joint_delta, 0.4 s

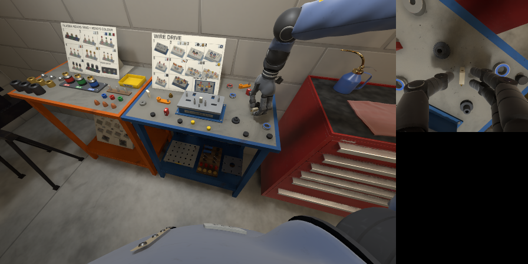R joints 127 50 -132 118 -69 14 -39, 669 -346 43, 0 0 -100, -98 -20 0, 34, tips 0 -29 177, 15 27 178, -15 28 178. Torso joints 606. Base. Camera 132 -12 536, 63 -4 -77, -7 -100 0

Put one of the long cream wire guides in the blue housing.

R499501500500501499499490t500505500i500495500m500495500 B500500500
